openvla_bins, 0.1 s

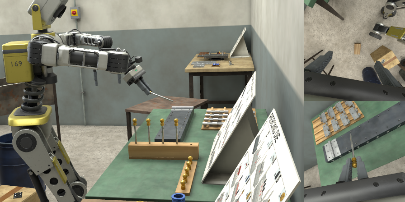R -15 -44 1886, 66 75 2, -39 37 -85, 13. L -227 -97 2174, 4 97 22, -95 11 -28, 110. Base. Camera 511, -5 -97 -22

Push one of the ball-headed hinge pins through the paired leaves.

127 131 137 120 124 118 0 128 128 128 128 128 128 255 128 128 128
